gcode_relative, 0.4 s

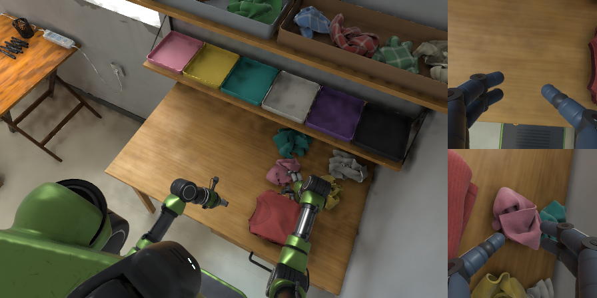R 659 -107 884, 56 48 -68, 63 29 72, 43, tips 0 -30 146, 12 29 147, -12 30 146. L 447 139 887, 42 0 -91, 0 -100 0, 45, tips 0 32 145, 12 -30 147, -12 -31 147. Base. Camera 79 -77 2017, 45 22 -86, 46 -89 1

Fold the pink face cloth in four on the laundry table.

T1 G91 G1 X13.4 Y10.1 Z-19.3 A-4.2 B-4.0 C11.7 S42.7
T2 G91 G1 X0.0 Y0.0 Z0.0 A0.0 B0.0 C0.0 S45.7
